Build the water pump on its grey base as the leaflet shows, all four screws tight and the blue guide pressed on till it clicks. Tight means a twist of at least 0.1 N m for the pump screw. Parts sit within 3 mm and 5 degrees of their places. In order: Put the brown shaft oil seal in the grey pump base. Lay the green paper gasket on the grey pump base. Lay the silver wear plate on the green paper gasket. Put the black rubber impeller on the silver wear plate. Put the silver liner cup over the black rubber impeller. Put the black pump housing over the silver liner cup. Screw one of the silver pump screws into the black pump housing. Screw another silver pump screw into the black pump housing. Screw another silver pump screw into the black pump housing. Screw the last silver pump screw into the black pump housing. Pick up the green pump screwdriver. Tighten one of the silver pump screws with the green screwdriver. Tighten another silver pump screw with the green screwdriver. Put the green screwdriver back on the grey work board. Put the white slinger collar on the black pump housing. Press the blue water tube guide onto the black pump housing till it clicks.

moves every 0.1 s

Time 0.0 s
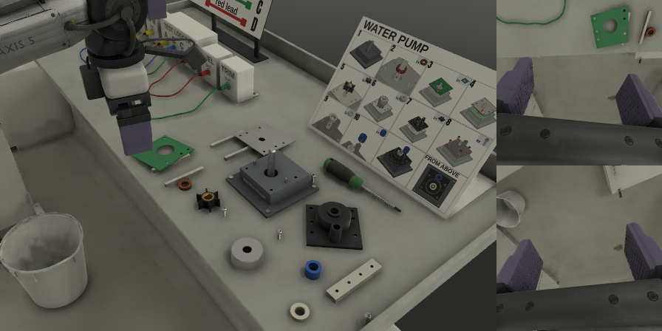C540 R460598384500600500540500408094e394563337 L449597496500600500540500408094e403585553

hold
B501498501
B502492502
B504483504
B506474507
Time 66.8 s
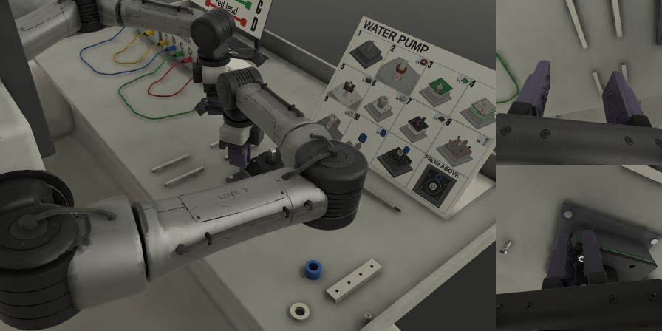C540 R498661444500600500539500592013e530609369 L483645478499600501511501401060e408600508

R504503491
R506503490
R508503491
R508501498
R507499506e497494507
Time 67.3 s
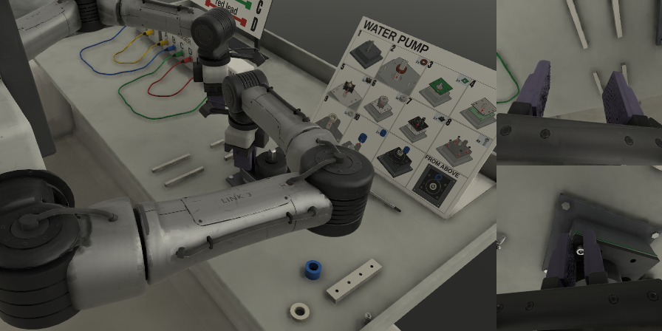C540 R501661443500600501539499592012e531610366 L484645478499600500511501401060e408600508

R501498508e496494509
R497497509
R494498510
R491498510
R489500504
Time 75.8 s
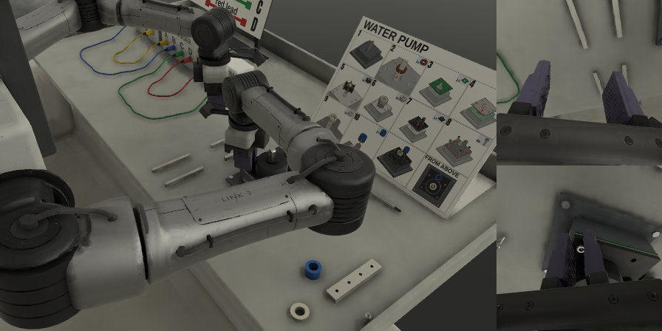C540 R501662443500600502539498592013e531609366 L484645478499600501511501401060e408600508

hold
hold
hold
R502501500
R504498507
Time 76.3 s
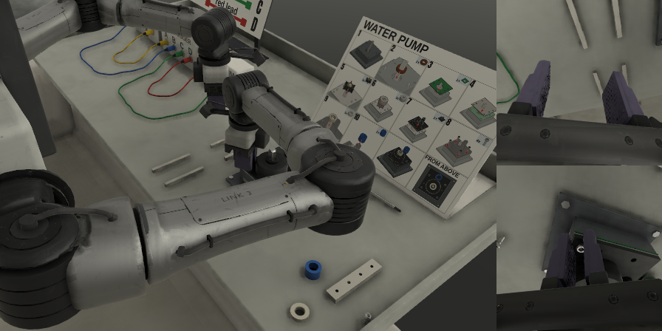C540 R501662443500600501539499592012e531609366 L484645478499600501511501401060e408600508

R501498509
R497498510
R494498511
R491498510
R488501504
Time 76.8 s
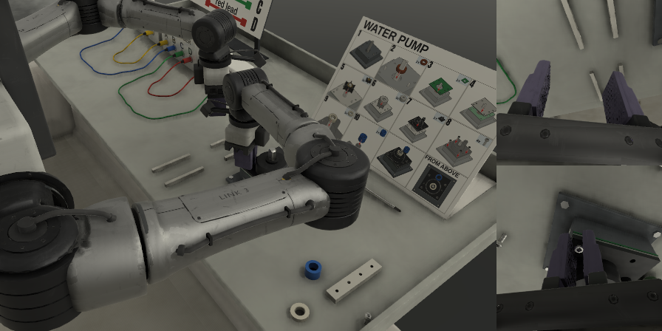C540 R501661444500600498540502592012e530608369 L484646477499600500511500401060e408600508

R489503495
R498504490
R503504490
R506504490
R508503490
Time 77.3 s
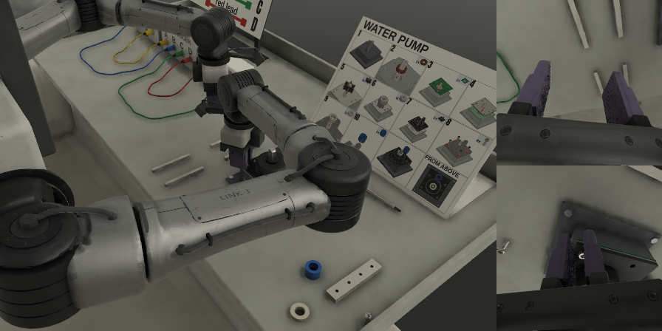C540 R499662444500600502539498592013e531609367 L483645478499600501511501401060e408600509

R508502494
R504500499498501500505
R497500502
R494500503499500500503
R494500502
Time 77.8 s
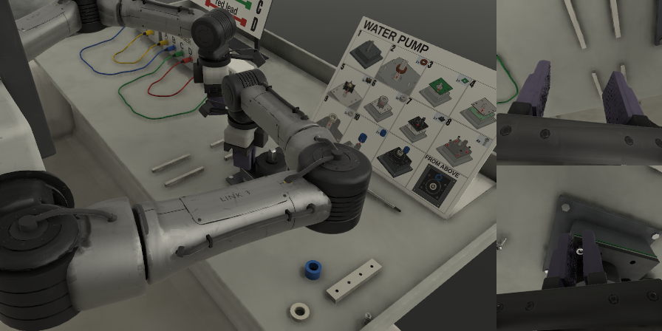C540 R500662443500600500539500592014e530609368 L484646477499600500511500401060e408600508

hold
hold
hold
hold
hold
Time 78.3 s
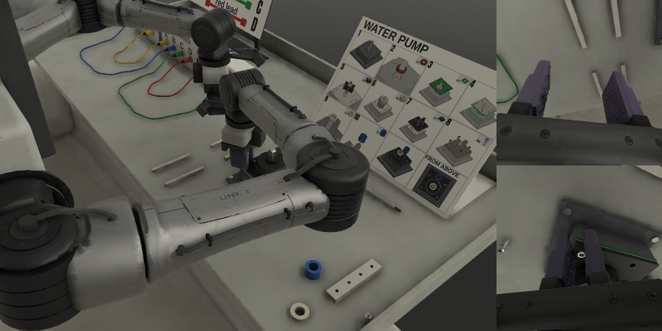C540 R499662444500600500539500592015e530609368 L483646477499600500511500401060e408600508

hold
R500500500500500500485
hold
hold
hold
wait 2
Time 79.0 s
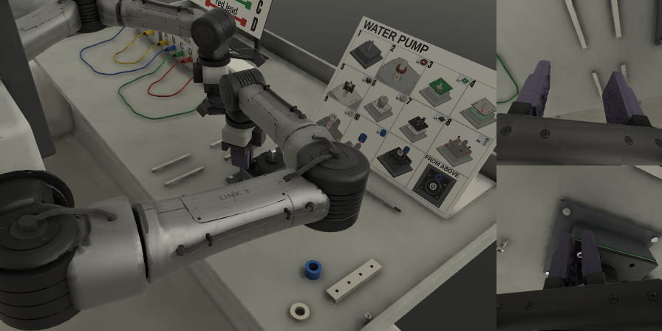C540 R499662444500600500539500592010e530609368 L484645478499600500511500401060e408600508

R500500501500511500500
R502500503500532500500e499499502
R503500504500548500500
R504500504500553500500
R504500503500542500500
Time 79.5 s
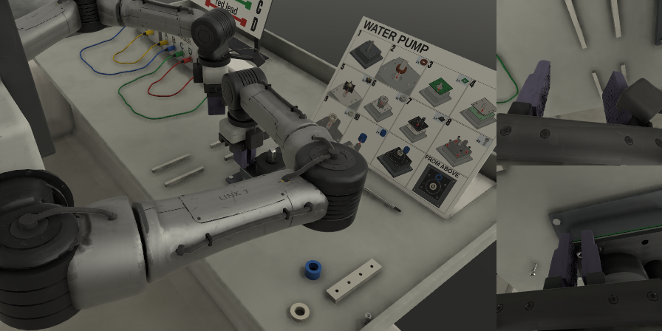C540 R500662445500600500587500549010e529610369 L483646477499600500511500401060e408599508

R502500501500522500500
hold
R501500500500501500500
hold
R501500500500500500514
R501500500500500500503
R500500499500489500500
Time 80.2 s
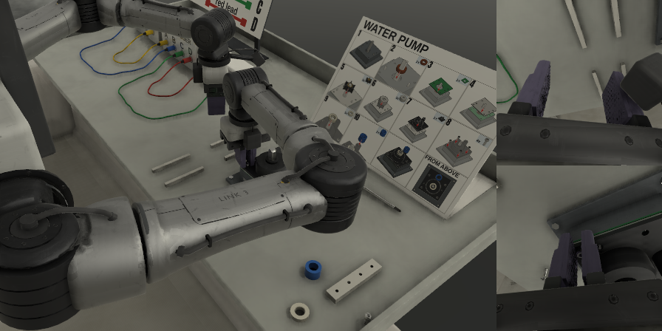C540 R501662445500600500592500539009e529611369 L483646477499600500511500401060e408599508

R498500498500468500500e501496499
R497500497500452500500
R496500496500447500500
R496501494500458500500
R496502492500478500500
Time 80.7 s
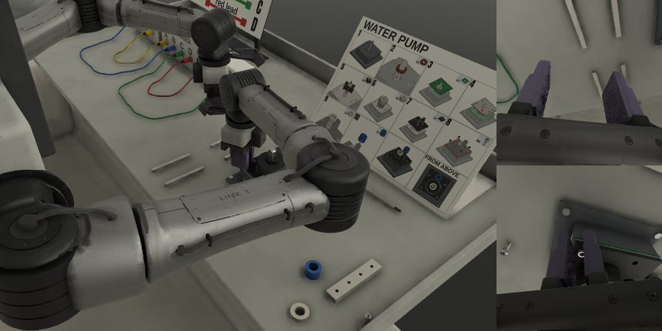C540 R499662444500600500541500591013e530609368 L484645478499600500511500401060e408600508

R499503492500493500500
R503503490499499500503
R507502494e502495497
R510499502498501500497e499495503
R507498507
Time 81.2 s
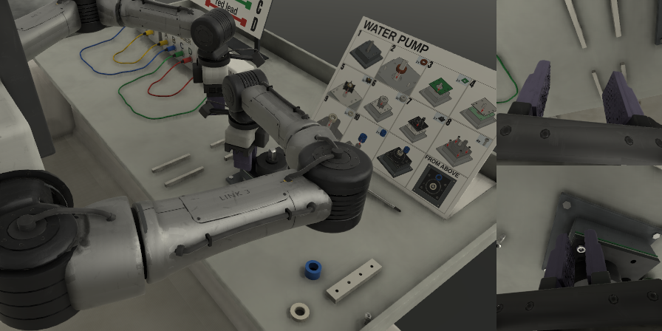C540 R501661443500600499538501593015e531608367 L483646477499600500511500401060e408599508

R501498510
R498499510
R494499510
R491500507
R488502499
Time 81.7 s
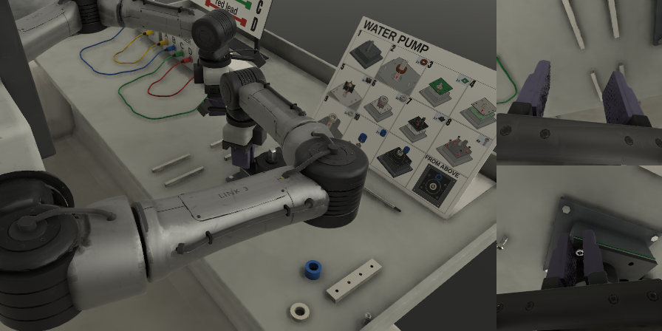C540 R499661444501600498539501592012e529608369 L484646477499600500511500401060e408600508

R493504492
R501504491
R505504491
R507504490
R507503492
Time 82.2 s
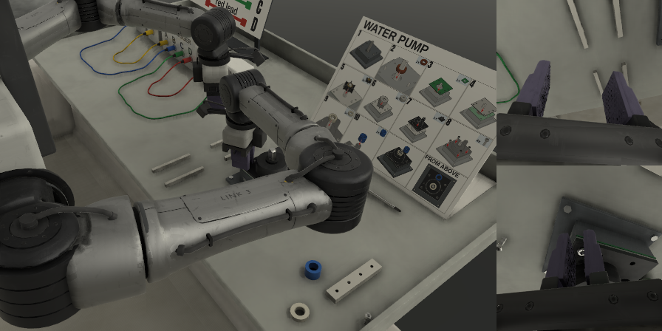C540 R500661443500600502538498593014e531609367 L483645478499600501511501401060e408600508

R505501497
R501501501498502501505
R496501503499502500503
R493501503499501500500
hold
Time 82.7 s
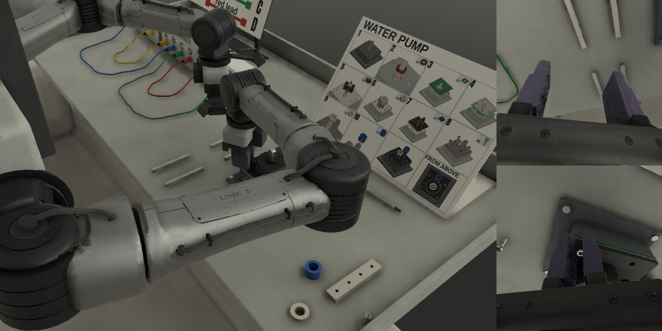C540 R499662444500600500539500592013e530609368 L484646477499600500511500401060e408600508

hold
hold
hold
hold
R500500500500500500485
hold
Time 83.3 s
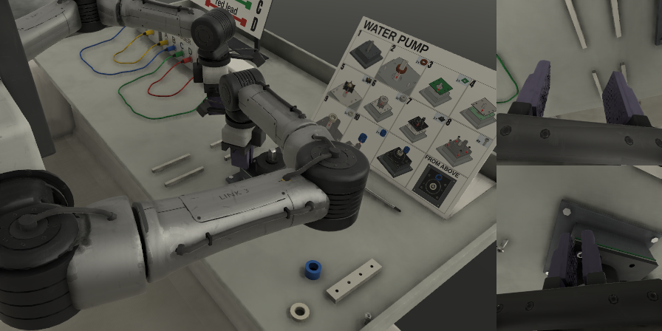C540 R499662444500600500539500592010e530609368 L484645478499600500511500401060e408600508

hold
hold
R501500501500512500500
R502500503500532500500e499500502
R503500504500548500500
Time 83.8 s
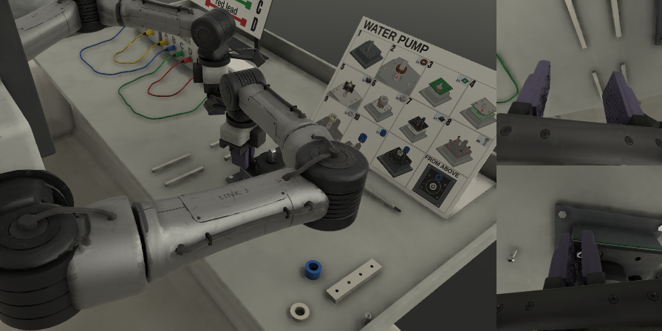C540 R500662445500600500563500577010e530609369 L483646477499600500511500401060e408599508

R504500504500553500500
R504500503500543500500
R503500501500523500500
hold
hold
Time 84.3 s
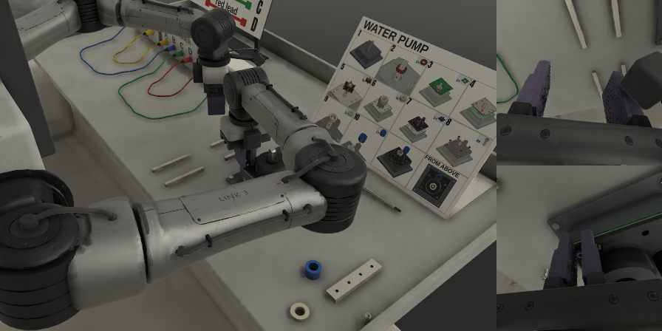C540 R501662445499600500592501539010e529611369 L483646478499600500511500401060e408599508

R501500500500500499514 L492500511
R500498500500500499506 L486500519
R499485500e501487501 L488500517
R499470498500499500513
R505457486
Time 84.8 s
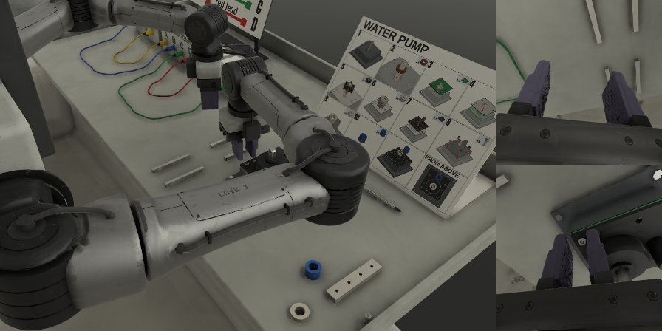C540 R501654445500600500592500539021e530607369 L480645483500600500511500401060e403600510

R515465471500498500500
R523479456500496500500
R529490448500495500500
R532499443499496500500
R533500442499496500500e513497438
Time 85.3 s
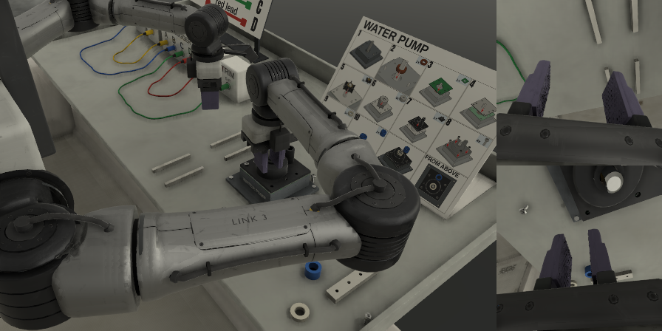C540 R514646421500600500589500545023e538602346 L480646483499600500511500401060e403600510

R533501442499495501500e509496435
R533500442500495500500
R532500442500496500500
R532500443499496500500
R533501443499495500500
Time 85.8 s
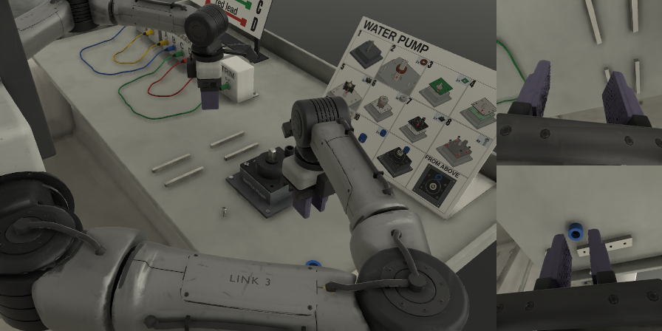C540 R531646391500600500585500552023e540602313 L480645483500600500511500401060e403600510

R533501443500495500500
R532503443500496500500e483499442
R531508444499496500500e481499447
R528522451499496500500e482503458
R523535460500497500500 L499501500
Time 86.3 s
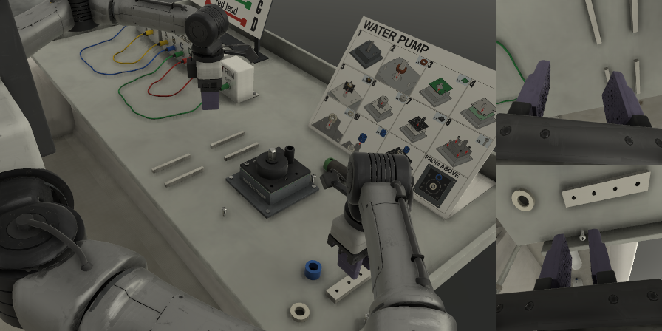C540 R545650365500600500581500558023e531602285 L480646483499600500511500401060e403600510

R515537472500498500500
R509531483
R505518493
hold
R500500500
R500500500
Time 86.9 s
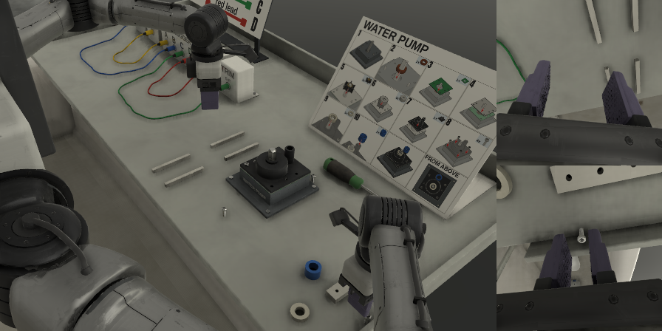C540 R550663357500600500580500559023e528606279 L479646483499600500511500401060e403600510

R500501500
R500508501
R500515501
R499516501
R500512501
